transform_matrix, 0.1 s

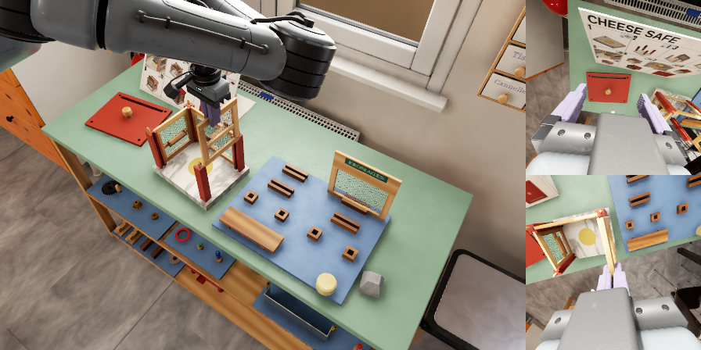R 334 -228 321, 0 0 -100, -12 -99 0, 7. L 587 258 341, 0 0 -100, 0 -100 0, 94. Base. Camera -177 -714 978, 52 34 -79, 55 -84 0
right matrix: 0.993 -0.119 0.000 0.334 -0.119 -0.993 -0.003 -0.228 0.001 0.003 -1.000 0.321; gripper: 0.007
left matrix: 1.000 0.000 0.000 0.587 0.000 -1.000 0.000 0.258 0.000 0.000 -1.000 0.341; gripper: 0.094
base: 0.000 0.000 0.000

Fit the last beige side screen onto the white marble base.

right matrix: 0.993 -0.119 0.000 0.336 -0.119 -0.993 -0.002 -0.220 0.000 0.002 -1.000 0.320; gripper: 0.000
left matrix: 1.000 -0.001 0.000 0.587 -0.001 -1.000 0.000 0.259 0.000 0.000 -1.000 0.341
